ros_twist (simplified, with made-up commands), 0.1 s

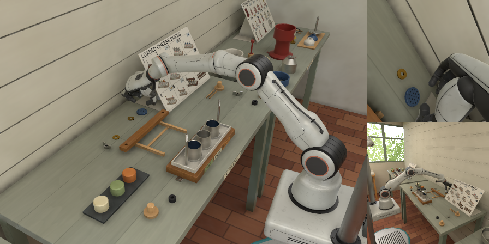R 873 -213 887, 7 -34 -94, 99 14 2, 30, tips 23 31 156, 23 102 158, 9 62 105, -14 57 94, -30 55 84. Camera 95 1032 1772, 34 -75 -56, -91 -41 0

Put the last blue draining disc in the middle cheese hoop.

twist: {linear: {x: -0.007, y: 0.002, z: -0.087}, angular: {x: 0.00, y: 0.00, z: 0.00}}
gripper: {position: 0.029}
thumb: {thumb_x: 0.000, thumb_y: 0.000, thumb_z: 0.000}
index: {index_x: 0.000, index_y: 0.000, index_z: 0.000}
middle: {middle_x: 0.000, middle_y: 0.000, middle_z: 0.000}
ring: {ring_x: 0.000, ring_y: 0.000, ring_z: 0.000}
little: {little_x: 0.000, little_y: 0.000, little_z: 0.000}
